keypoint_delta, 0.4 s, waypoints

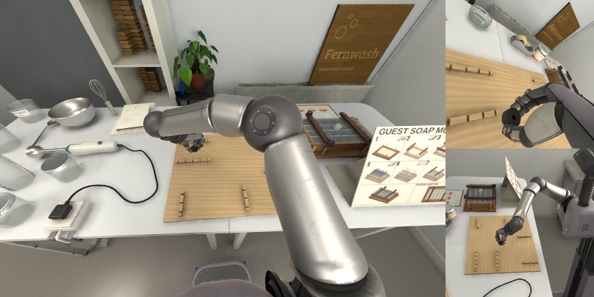R -108 430 381, 0 100 0, 74 0 67, 21, tips 12 21 104, 20 55 105, 4 54 105, -8 35 47. Base. Head -6 49. Camera 562, 0 75 66, 100 0 0

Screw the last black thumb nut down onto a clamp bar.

R579499550519501504479500498t501514496i499493498m500492497r500500500 B500500500
